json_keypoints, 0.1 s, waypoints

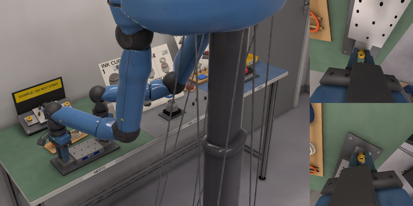R 413 127 42, 0 0 -100, -88 -47 0, 23. L 449 323 43, 0 0 -100, -100 4 0, 23. Base. Camera -652 948 968, 58 -64 -50, -76 -65 -5
{"right": {"points": [412.7, 126.6, 162.2, 431.8, 136.9, 42.2, 393.6, 116.6, 42.2]}, "left": {"points": [448.7, 323.2, 163.4, 427.2, 324.3, 43.3, 470.4, 322.4, 43.4]}, "base": [0.0, 0.0, 0.000]}

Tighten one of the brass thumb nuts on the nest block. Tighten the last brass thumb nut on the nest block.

{"right": {"points": [412.3, 126.2, 162.5, 437.5, 139.1, 42.5, 387.3, 113.6, 42.5]}, "left": {"points": [448.6, 323.0, 164.0, 420.5, 324.7, 44.0, 476.7, 321.3, 44.0]}, "base": [0.1, 0.8, 0.000]}
